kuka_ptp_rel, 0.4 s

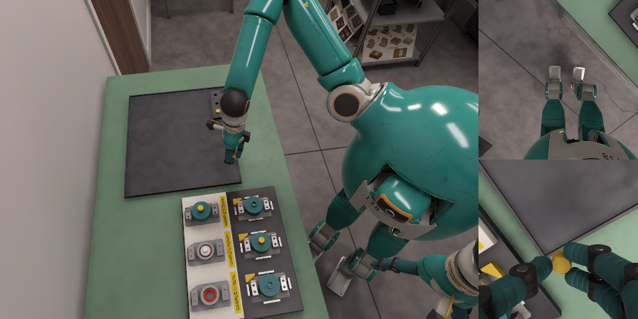R joints 36 133 -49 133 -69 50 0, 259 -444 107, 3 0 -100, -94 -34 -3, 9, tips 0 -13 145, 12 12 146, -12 13 146. L joints 108 52 -52 109 -66 110 -2, 363 85 307, 0 0 -100, 0 -100 0, 126, tips 0 75 145, 12 -74 147, -12 -74 147. Torso joints 470. Base. Camera 646 -100 916, -41 -34 -85, -64 76 1

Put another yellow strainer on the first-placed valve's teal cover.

R: PTP_REL {A1 -0.99, A2 -23.49, A3 19.85, A4 2.66, A5 -13.94, A6 20.82, A7 26.99}
R: GRIP(0.0)
L: PTP_REL {A1 -0.16, A2 -0.02, A3 -0.06, A4 -0.07, A5 -0.09, A6 -0.04, A7 -0.13}
